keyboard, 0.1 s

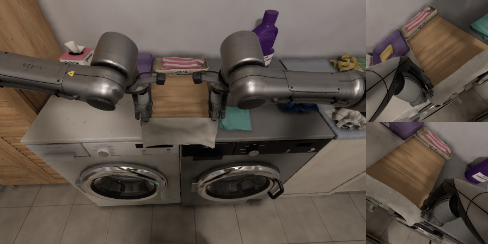R 99 407 376, 0 96 -28, 0 28 96, 0, tips 18 50 133, 24 63 136, 6 60 134, -11 56 131. L -117 408 374, 0 96 -27, 1 -27 -96, 0, tips 18 -48 132, 25 -62 135, 6 -61 136, -11 -57 131. Base. Head 0 49. Camera 549, 0 75 66, 100 0 0

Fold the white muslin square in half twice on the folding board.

R> f13 s3 k1 L> f13 s3 k1
